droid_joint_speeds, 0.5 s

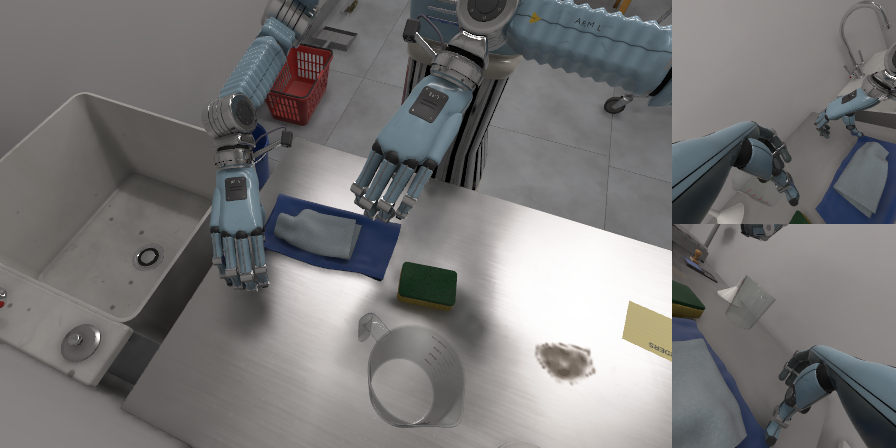R joints 11 31 -9 86 59 -41 -33, 554 -208 402, 13 7 -99, 86 49 15, 79, tips 16 42 127, 25 137 127, 7 138 127, -11 138 123, -27 141 106. L joints 66 42 -76 129 23 -86 87, 445 -24 564, 0 0 -100, -97 25 0, 46, tips 16 -58 128, 25 -121 127, 7 -120 127, -11 -121 122, -28 -124 106. Torso joints 579. Camera 784 48 1011, -48 -22 -85, -39 92 -2

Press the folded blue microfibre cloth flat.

[0.00, -0.02, -0.02, -0.11, 0.08, 0.07, -0.12, 0.26, 0.000, 0.000, 0.000, 0.000, 0.000, 0.000, 0.000, 0.000, 0.000, 0.000, 0.000, 0.000, 0.000, 0.000, 0.000, 0.00, 0.00, 0.00, 0.00, 0.00, 0.00, 0.00, 0.58, 0.000, 0.000, 0.000, 0.000, 0.000, 0.000, 0.000, 0.000, 0.000, 0.000, 0.000, 0.000, 0.000, 0.000, 0.000, 0.000]
